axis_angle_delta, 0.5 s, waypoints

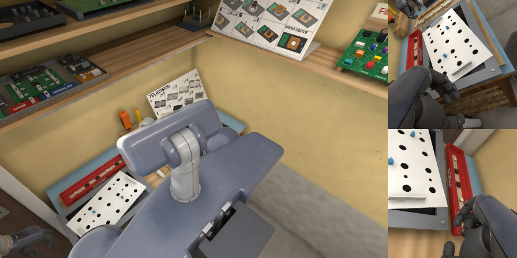R 553 -91 906, 0 -1 -100, 44 90 -1, 15, tips 18 26 106, 17 68 107, 7 44 74, -10 40 66, -21 39 59. L 417 390 960, -5 10 -99, -23 97 11, 23, tips 15 -28 125, 24 -66 125, 6 -66 125, -10 -40 66, -21 -39 59. Base. Camera -145 153 1828, 49 -49 -72, -71 -70 -1

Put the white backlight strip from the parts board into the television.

right position: -3.9 -7.1 -2.3; rotation: 0.02 0.02 1.00 26.1; thumb: 0.0 -0.1 0.0; index: 0.0 0.0 0.0; middle: 0.0 0.0 0.0; ring: 0.0 0.0 0.0; little: 0.0 0.0 0.0
left position: 0.0 -0.1 0.0; gripper: 2.3; thumb: 0.0 0.0 0.0; index: 0.0 0.0 0.0; little: 0.0 0.0 -0.1
base: 0.0 0.0 0.0
